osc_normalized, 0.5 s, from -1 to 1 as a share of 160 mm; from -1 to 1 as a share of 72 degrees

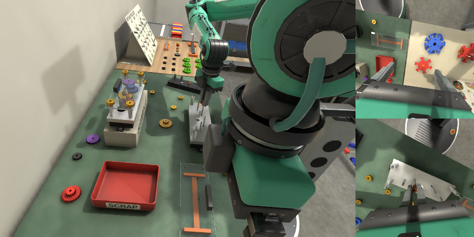R 381 -30 110, 0 1 -100, -57 82 0, 12. L 435 522 320, 0 0 -100, 0 100 0, 110. Base. Camera 519 657 552, -5 -79 -62, -99 -2 10

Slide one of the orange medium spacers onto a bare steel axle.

[0.001, 0.001, -0.079, 0.000, 0.000, 0.000, 1.00, 0.000, 0.000, 0.000, 0.000, 0.000, 0.000, -1.00, 0.000, 0.000, 0.000]
